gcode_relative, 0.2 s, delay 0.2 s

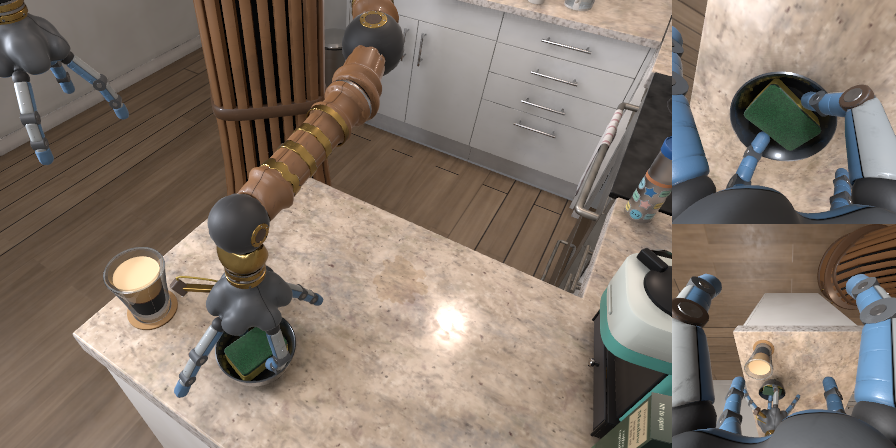R 474 -419 309, 0 0 -100, 0 100 0, 195, tips 0 -110 179, 109 0 179, 0 109 179, -109 0 179. L 849 -126 51, 8 -3 -100, -87 -50 -5, 69, tips 0 44 179, 140 0 162, 0 -44 178, -139 0 163. Camera 1288 -86 800, -67 15 -72, 21 98 1

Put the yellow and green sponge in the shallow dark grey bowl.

T2 G91 G1 X-0.8 Y-0.2 Z8.4 A0.0 B0.0 C0.0 S83.9
